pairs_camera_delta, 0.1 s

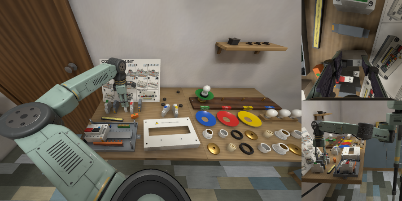R -169 7 668, 0 74 67, -13 -67 73, 44. Base. Head 0 42. Camera 516, 0 -74 -67

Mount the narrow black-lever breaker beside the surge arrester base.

position x=+0 y=-5 z=-4 grip=-9 | base forward=+0 left=+0 turn_left=+0.0
